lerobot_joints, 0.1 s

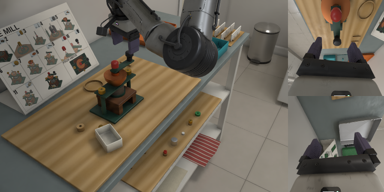R joints 49 24 -36 87 46 -115 35, 583 -213 1225, 0 0 -100, 0 100 0, 94. L joints 42 16 -106 134 41 -100 -76, 127 12 1089, -8 -2 -100, -27 -96 4, 74. Torso joints 633. Base. Camera 829 525 1526, -68 -42 -60, -53 85 0
{"right_j1.pos": 48.9, "right_j2.pos": 23.7, "right_j3.pos": -35.8, "right_j4.pos": 87.1, "right_j5.pos": 46.3, "right_j6.pos": -115.2, "right_j7.pos": 34.7, "right_grip.pos": 100, "left_j1.pos": 41.7, "left_j2.pos": 15.7, "left_j3.pos": -105.5, "left_j4.pos": 134.2, "left_j5.pos": 41.0, "left_j6.pos": -100.3, "left_j7.pos": -76.2, "left_grip.pos": 78, "t1.pos": 632.9, "forward.pos": 0.0, "left.pos": 0.0, "turn_left.pos": 0.0}

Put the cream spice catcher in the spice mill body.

{"right_j1.pos": 48.9, "right_j2.pos": 23.7, "right_j3.pos": -35.8, "right_j4.pos": 87.1, "right_j5.pos": 46.3, "right_j6.pos": -115.2, "right_j7.pos": 34.7, "right_grip.pos": 100, "left_j1.pos": 38.9, "left_j2.pos": 19.1, "left_j3.pos": -97.8, "left_j4.pos": 135.1, "left_j5.pos": 41.6, "left_j6.pos": -102.3, "left_j7.pos": -64.9, "left_grip.pos": 78, "t1.pos": 632.5, "forward.pos": 0.2, "left.pos": -0.1, "turn_left.pos": 0.0}
